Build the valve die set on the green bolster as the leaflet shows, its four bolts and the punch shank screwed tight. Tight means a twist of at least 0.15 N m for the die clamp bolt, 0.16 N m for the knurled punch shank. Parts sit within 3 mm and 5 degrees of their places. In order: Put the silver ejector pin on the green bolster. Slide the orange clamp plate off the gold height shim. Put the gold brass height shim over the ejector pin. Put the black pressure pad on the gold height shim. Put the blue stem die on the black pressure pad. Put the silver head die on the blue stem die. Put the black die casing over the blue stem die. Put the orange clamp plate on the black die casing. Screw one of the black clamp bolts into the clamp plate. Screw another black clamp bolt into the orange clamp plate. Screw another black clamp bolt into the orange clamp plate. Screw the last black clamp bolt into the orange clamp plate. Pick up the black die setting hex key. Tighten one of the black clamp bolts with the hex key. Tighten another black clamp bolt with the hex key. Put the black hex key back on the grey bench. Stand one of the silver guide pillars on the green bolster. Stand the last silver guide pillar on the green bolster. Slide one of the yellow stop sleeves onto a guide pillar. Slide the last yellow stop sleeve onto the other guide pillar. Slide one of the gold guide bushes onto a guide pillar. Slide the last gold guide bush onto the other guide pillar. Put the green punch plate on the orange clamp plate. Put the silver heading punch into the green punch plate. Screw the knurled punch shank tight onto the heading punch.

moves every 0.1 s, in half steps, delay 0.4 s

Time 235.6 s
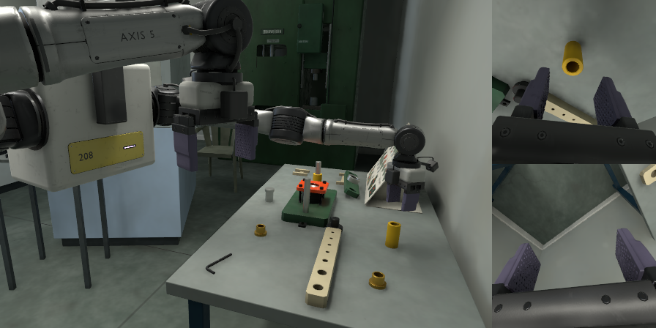C515 R493534367500600500576500565094e424504326 L611589465500600500521500402056e535540495

Re500510502 Le504510504
hold
hold
R500502500
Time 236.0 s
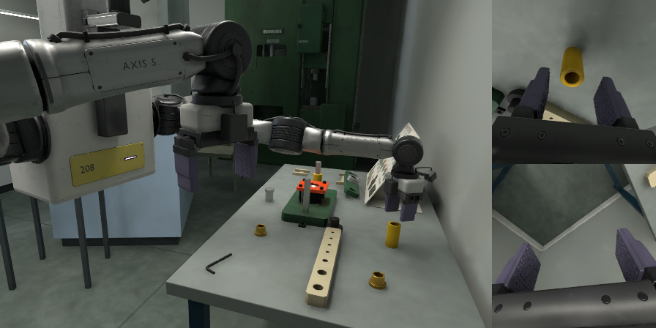C515 R493540367500600500576500565094e424510326 L611595465500600500521500402056e535547495

hold
L494510500
L484524499
L482534499
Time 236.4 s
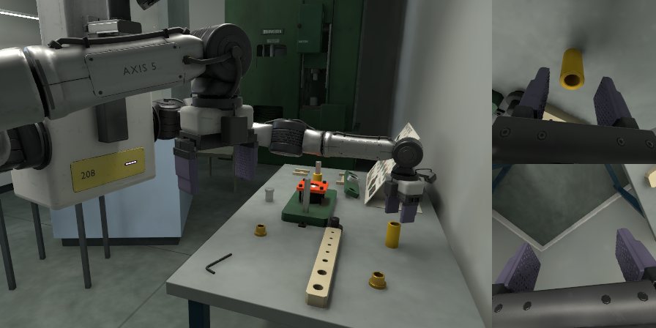C515 R493540367500600500576500565094e424510326 L611595465500600500521500402056e535547495

L490536499
L498526498
L500512498
hold
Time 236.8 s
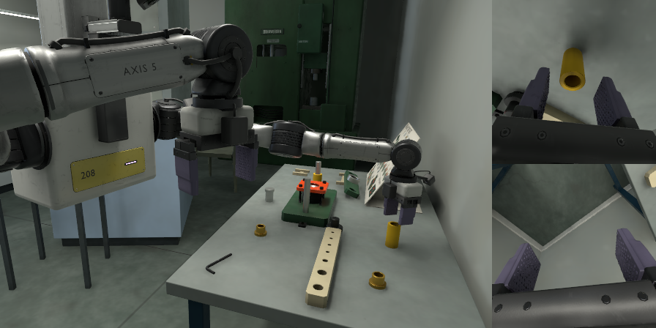C515 R493540367500600500576500565094e424510326 L609598465500600500521500402056e535549499

hold
L500500500502500500460
L500500500500500500460
L500500498500500500460
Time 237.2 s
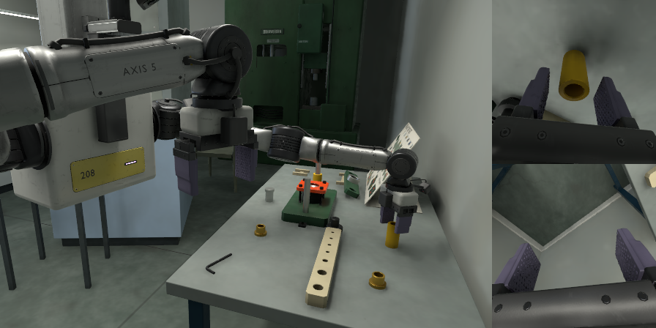C515 R493540367500600500576500565094e424510326 L608603464500600500521500402056e534552500

hold
L500500500500500500460
L500500500500500500460
L500500500500500500466
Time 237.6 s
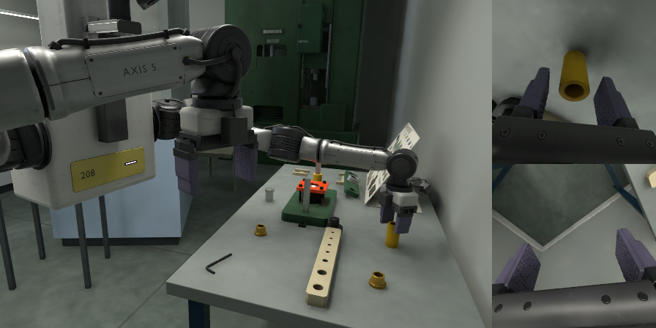C515 R493540367500600500576500565094e424510326 L608603464500600500521500402056e534552500

hold
hold
L500488500
L500468500
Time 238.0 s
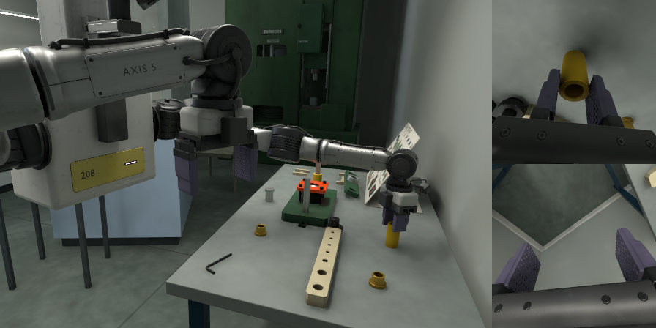C515 R493540367500600500576500565094e424510326 L608603464500600500521500402034e534552499

L498440504
L491414509
L479400521
L464400530
L449412541
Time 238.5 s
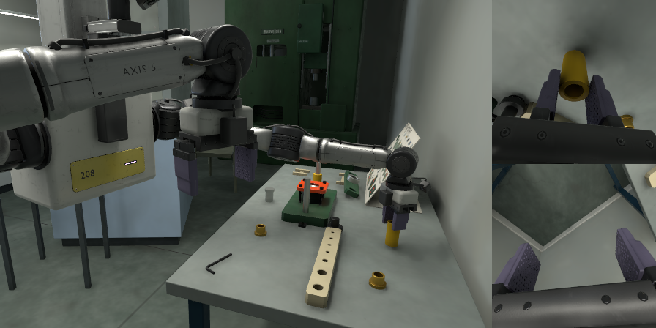C515 R493540367500600500576500565094e424510326 L608599464500600500521500402034e535550502

L438422550
L428436557
L422450563e473488604
L417462565e465478608
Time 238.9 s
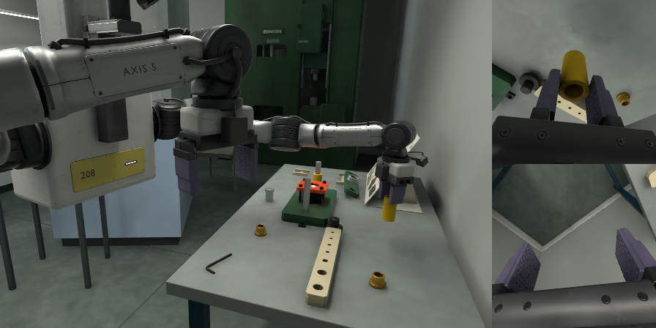C515 R493540367500600500576500565094e424510326 L603581468500600500521500402034e535546512

L415470568e459482603
L413478570e453486599
L411484570e448488595
L413490568e442486590
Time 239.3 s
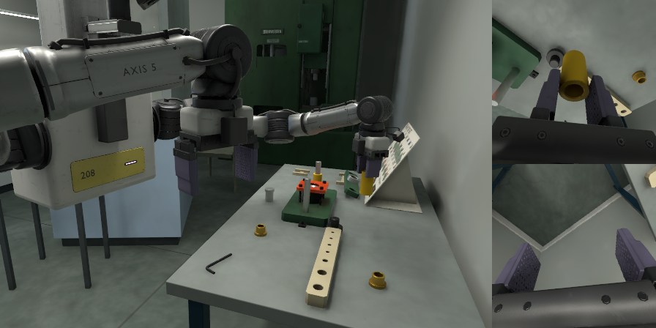C515 R493540367500600500576500565094e424510326 L587567481501600500521500402034e529542539

L415494566
L430504555
L449514539
L470514522
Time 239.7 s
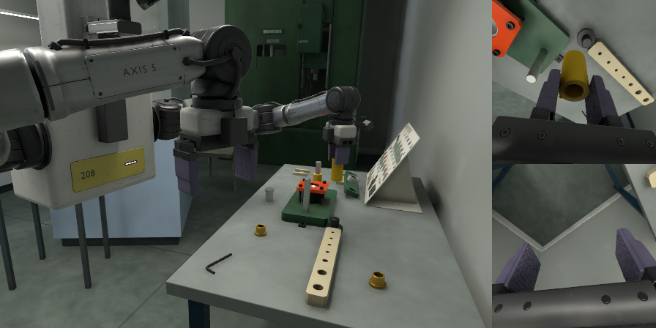C515 R493540367500600500576500565094e424511326 L570563494501600500521500402034e521540555

hold
hold
hold
hold
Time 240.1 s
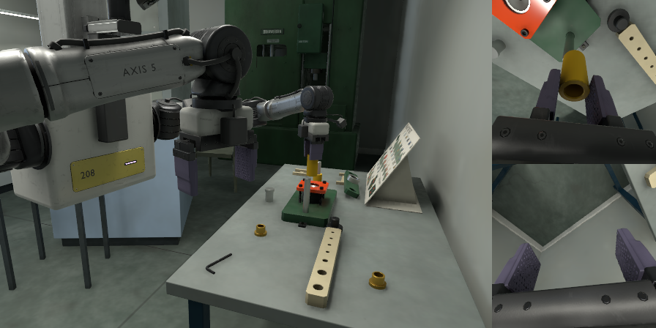C515 R493540367500600500576500565094e424510326 L556564506500600500521500402034e510537570

hold
L500500500
L500502500
L500504502
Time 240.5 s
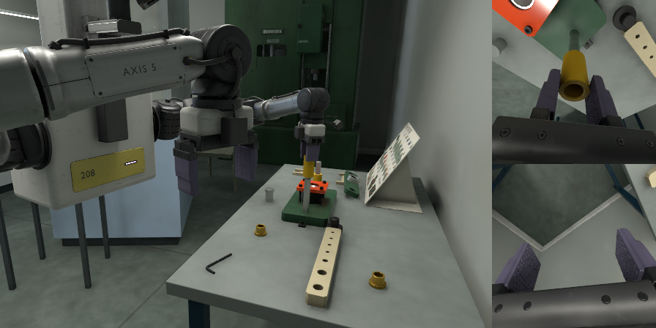C515 R493540367500600500576500565094e424510326 L554565507500600500521500402034e508537572

L500506502
L500508500
L500508500
L500506500
L502504500
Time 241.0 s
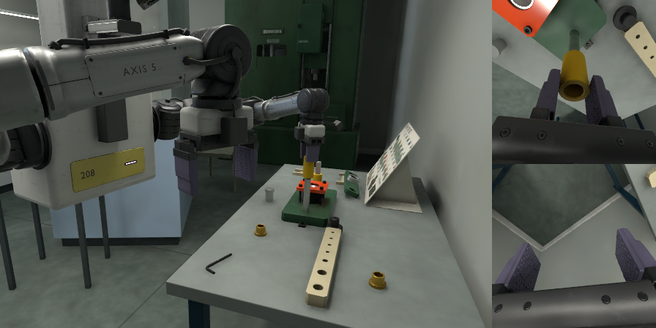C515 R493540367500600500576500565094e424510326 L554566507500600500521500402034e508537572

L502502500
hold
hold
L500500500
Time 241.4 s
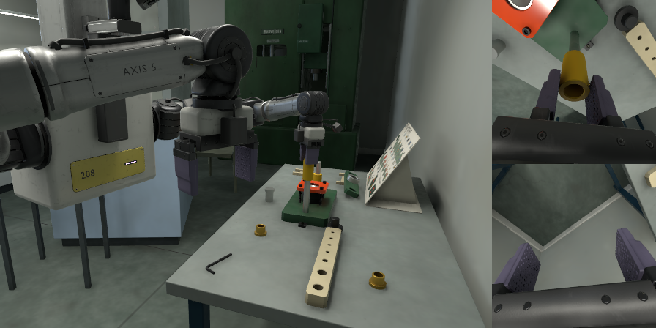C515 R493540367500600500576500565094e424510326 L554568507500600500521500402034e508537572

L500512500
L500528502
L500540502
L500546500
L500548500
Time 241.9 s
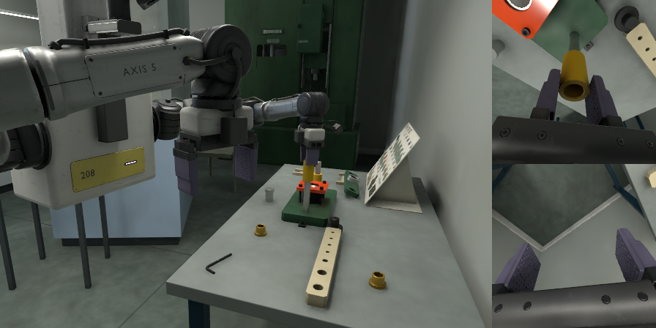C515 R493540367500600500576500565094e424510326 L554568507500600500521500402034e508538572

L500548500
L500548500
L502548500
L502548500
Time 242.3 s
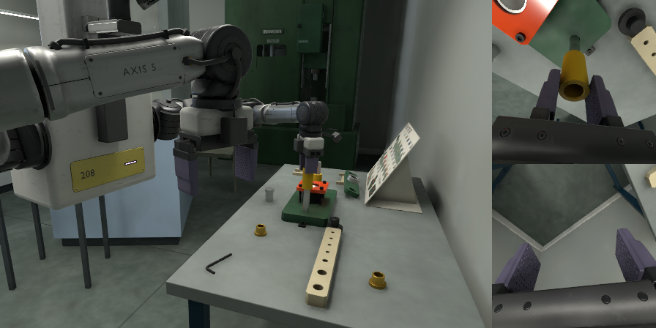C515 R493540367500600500576500565094e424510326 L554578507500600500521500402034e507539573

L500544500
L500534500
L500522502
L500510502
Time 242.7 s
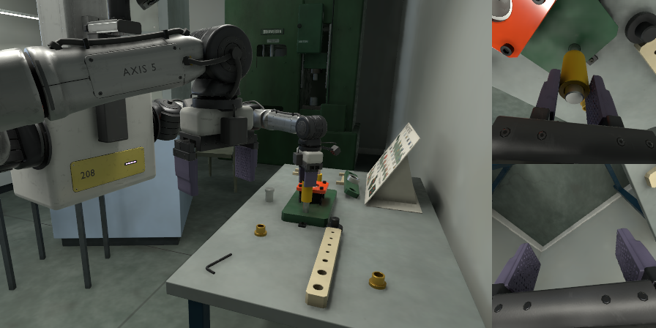C515 R493540367500600500576500565094e424510326 L554588507500600500521500402034e507541573

hold
hold
L500502500500500500510
L500502500500500500509
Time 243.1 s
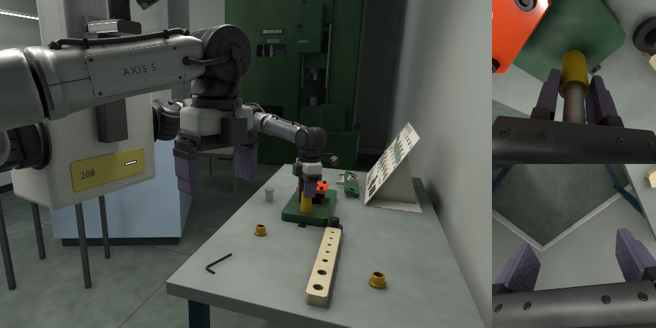C515 R493540367500600500576500565094e424510326 L554595507500600500521500402034e507542573

hold
hold
L500500500
hold
hold
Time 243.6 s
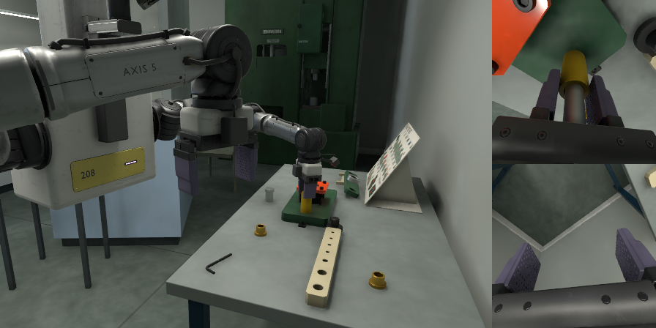C515 R493540367500600500576500565094e424510326 L554596507500600500521500402043e507542573

hold
L500474500500500500507
L500446500
L502426500
L500424498
L491438491
L477456484
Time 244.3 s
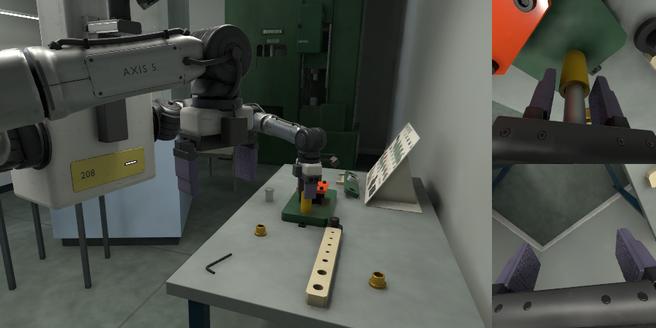C515 R493540367500600500576500565094e424510326 L554592507500600500521500402043e506541573

L456476469
L437492454
L424506445
L418516440e515504487
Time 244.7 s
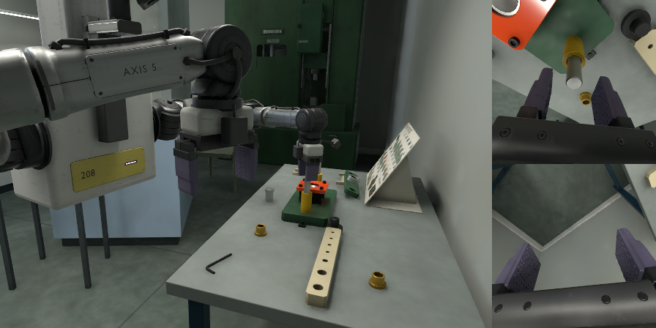C515 R493540367500600500576500565094e424510326 L553579506500600500521500402050e507539573

L420530442
L424542445
L433560451
L443572460
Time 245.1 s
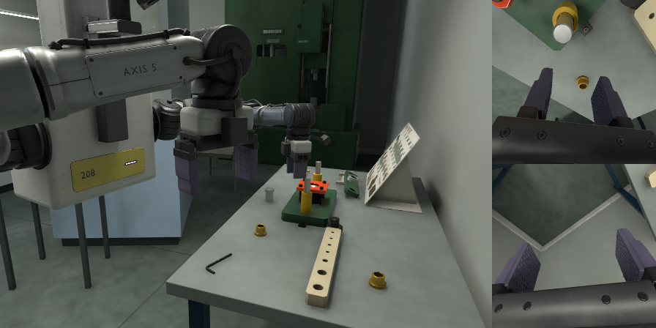C515 R493540367500600500576500565094e424510326 L541576498500600500521500402050e508540572

L458582471
L471586482500500500500
L485574491
L494554496
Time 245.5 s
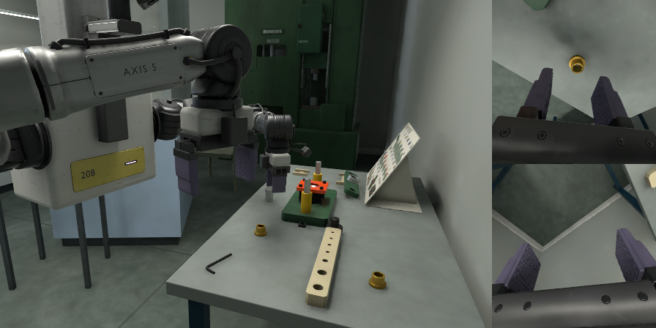C515 R493540367500600500576500565094e424510326 L525585486500600500521500402050e512543567

L500528498
hold
hold
hold
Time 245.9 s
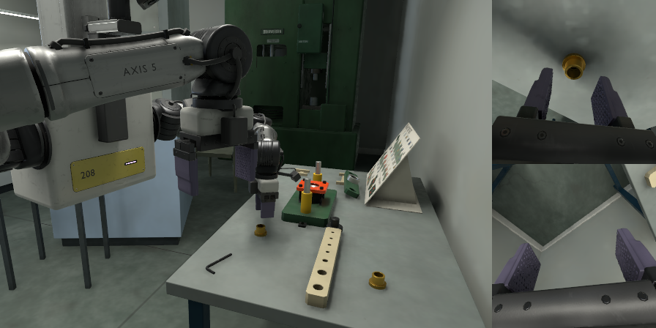C515 R493540367500600500576500565094e424510326 L518604481500600500521500402050e514552563

L492516499
L484534497
L484542497
L494538498
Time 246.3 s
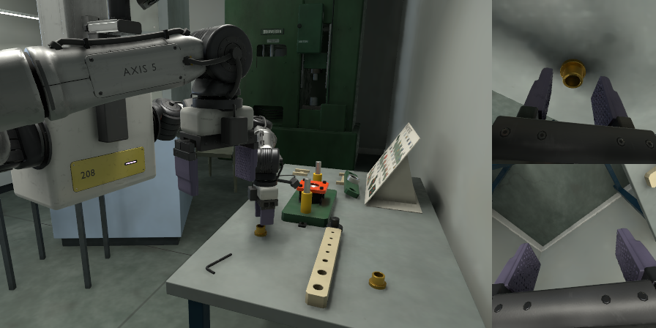C515 R493540367500600500576500565094e424510326 L518606481500600500521500402050e514552563

L500524500
hold
hold
hold
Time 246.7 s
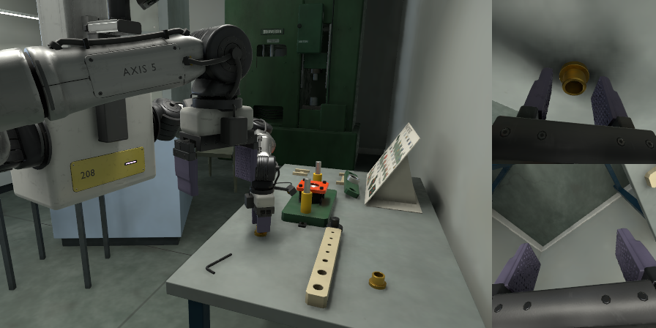C515 R493540367500600500576500565094e424510326 L516612481500600500521500402050e514555562

L500498500500500500460
L500500500500500500460
L500500500500500500460
hold
L500500500500500500460
L500500500500500500466
hold
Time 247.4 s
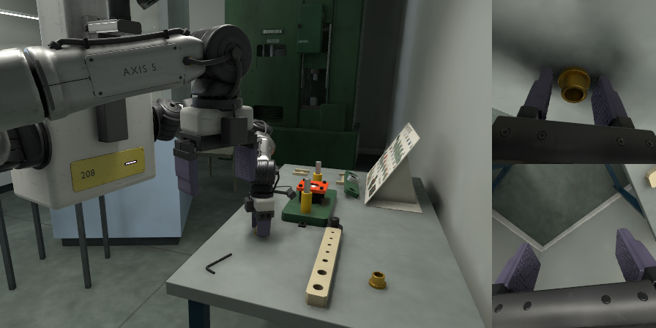C515 R493540367500600500576500565094e424510326 L516614481500600500521500402050e514556562

hold
L502488500
L502470502
L505444508
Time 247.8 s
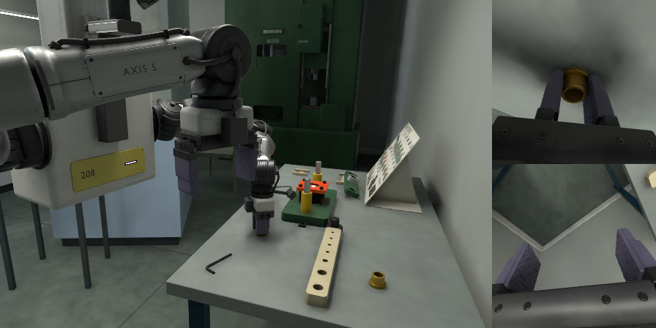C515 R493540367500600500576500565094e424510326 L516614481500600500521500402028e514556562

L511418517
L524406532
L537408547
L546420563
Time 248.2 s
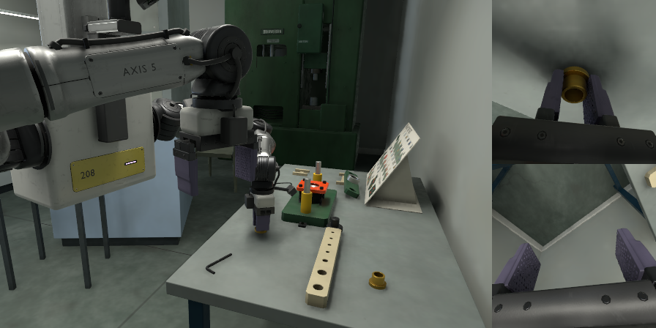C515 R493540367500600500576500565094e424510326 L516608482500600500521500402028e514553563

L551434574
L559446580
L562456584
L564464587
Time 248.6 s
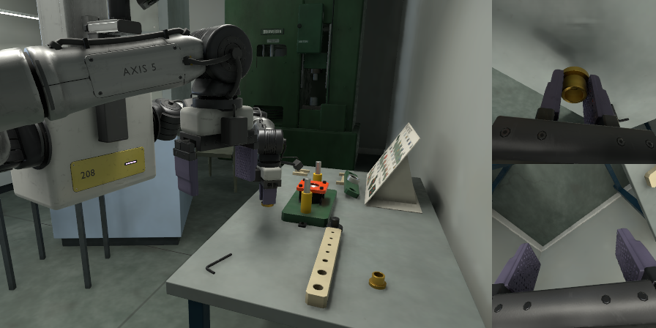C515 R493540367500600500576500565094e424510326 L523589491500600500521500402028e508543571

L566470591
L566476591
L566482593
L566486593
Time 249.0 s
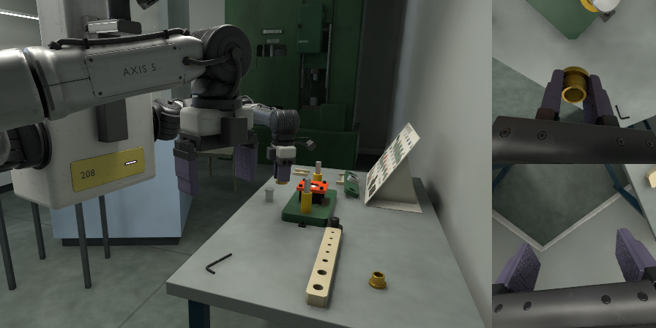C515 R493540367500600500576500565094e424510326 L536579509500600500521500402028e498534581

L568488593e489500509
L568492591
L568494591
L568498591
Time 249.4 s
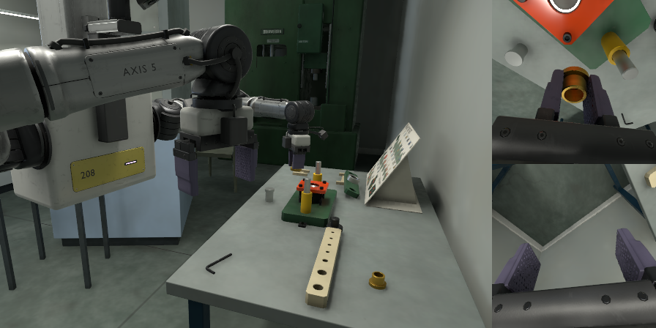C515 R493540367500600500576500565094e424510326 L550575528500600500521500402028e491530585

L566500589
L557506576
L542516555
L526518532
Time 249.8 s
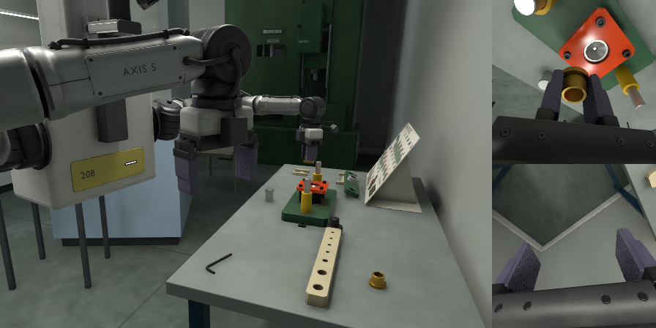C515 R493540367500600500576500565094e424510326 L565574548500600499521500402028e492531585

hold
hold
hold
hold
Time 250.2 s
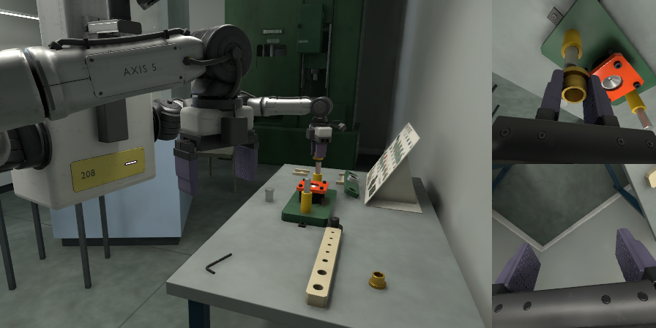C515 R493540367500600500576500565094e424510326 L574576561500600500521500402028e495533582

hold
hold
L502500498
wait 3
L500500500
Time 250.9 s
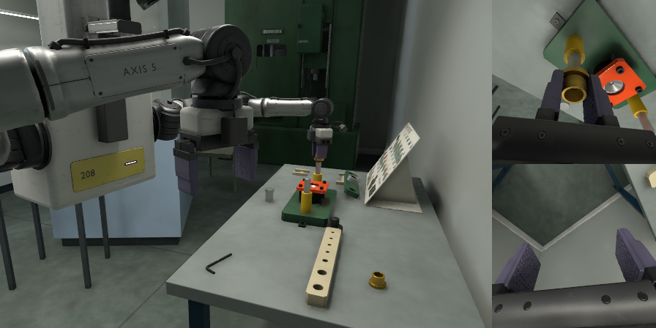C515 R493540367500600500576500565094e424510326 L574576561500600500521500402028e496533582

L498502500
L498506500
L498508502
L500508500
L500506500
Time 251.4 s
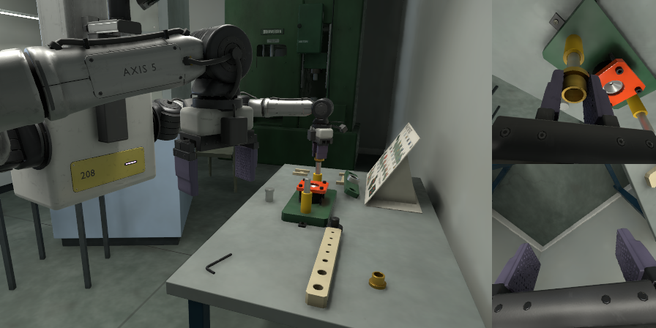C515 R493540367500600500576500565094e424510326 L575576560500600500521500402028e496533582

L500506500
L500508500
L500506500
hold
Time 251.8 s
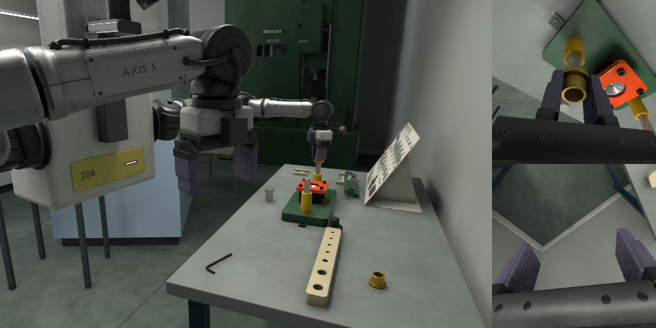C515 R493540367500600500576500565094e424510326 L574578560500600500521500402028e495533582

hold
hold
hold
hold
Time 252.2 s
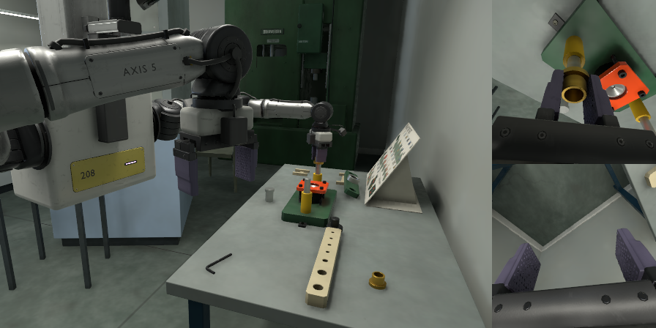C515 R493540367500600500576500565094e424510326 L574580561500600500521500402028e495533582

L500500502
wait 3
L500512500
L500526500
L500538500
L500540500
L500534500
L500524500
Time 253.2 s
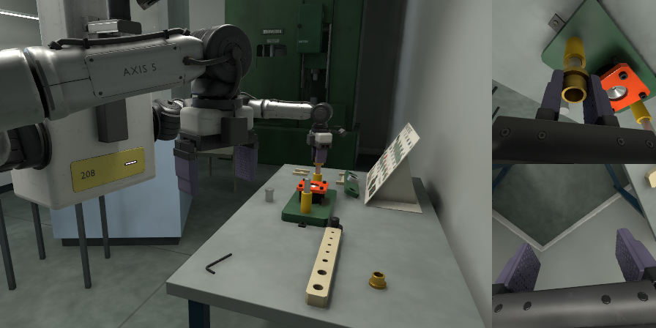C515 R493540367500600500576500565094e424510326 L574582561500600500521500402028e495533582

L500512500
hold
hold
L500500500500500500510
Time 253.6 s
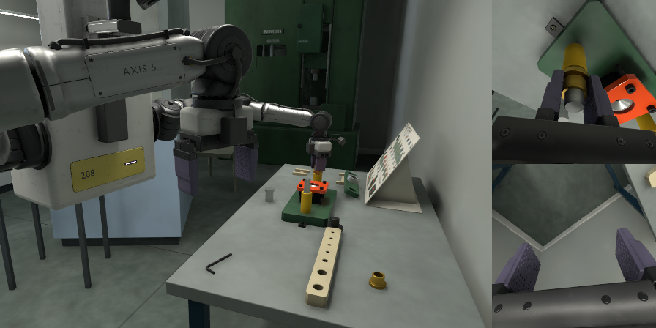C515 R493540367500600500576500565094e424510326 L574589561500600500521500402028e496534582

hold
hold
hold
hold
hold
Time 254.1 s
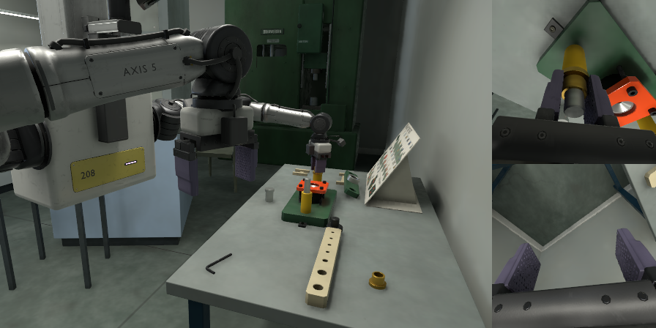C515 R493540367500600500576500565094e424510326 L574590561500600500521500402033e496534582

L500476500500500500513
L500450500
L500438498500498500500
L501442488500496500500
L501460462500488502500
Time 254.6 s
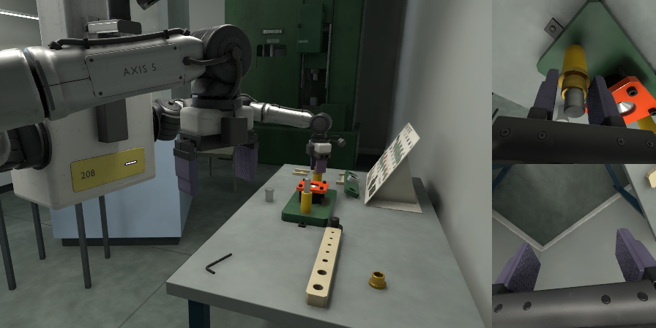C515 R493540367500600500576500565094e424510326 L574590561500600500521500402042e496534582

L502478434500482502500
L502492410500474500500
L501498396500466500500
L501500390500460500500
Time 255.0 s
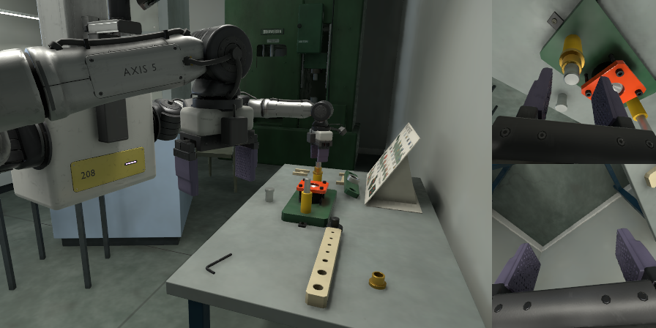C515 R493540367500600500576500565094e424510326 L574577557500600500525500403051e496533582

L503502390500456500500
L503500390500454500500e545514459
L501500392500452500500e547516451
L501498392500450500500e548516447
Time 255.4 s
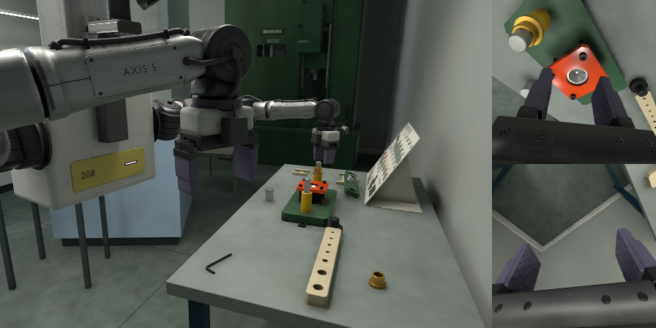C515 R493540367500600500576500565094e424510326 L574576536500600500547500412051e503537576

L501504390500446500500
L502500388500446500500
L501502390500446500500
L501506392500448500500
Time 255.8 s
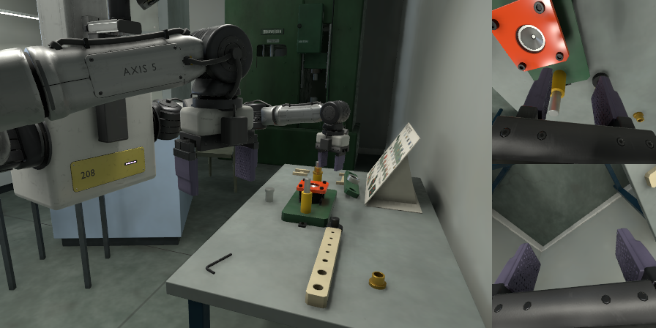C515 R493540367500600500576500565094e424511326 L575576513500600500574500433051e513541566

L503514394500448500500
L501524396500450500500
L501536398500452498500
L500556408500456500500
